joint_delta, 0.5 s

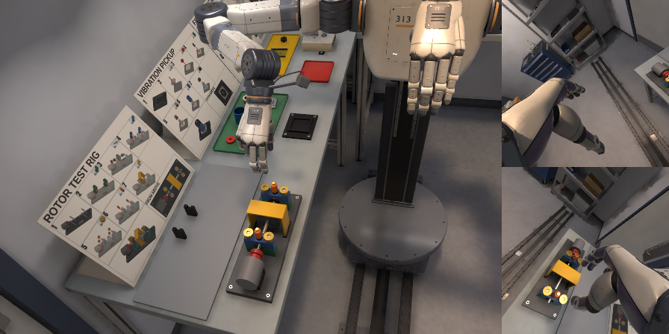R joints 93 80 -86 126 67 -70 50, 489 -323 235, 1 0 -100, 100 1 1, 60, tips 15 9 124, 24 84 126, 7 84 125, -10 40 66, -21 39 60. L joints 108 12 -60 91 70 -115 70, 508 -7 487, 0 0 -100, -100 0 0, 96, tips 15 12 123, 21 -106 124, 4 -106 125, -13 -107 122, -28 -104 102. Torso joints 744. Base. Camera 1126 -37 948, -61 -32 -73, -30 94 -16

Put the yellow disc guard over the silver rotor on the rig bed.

done
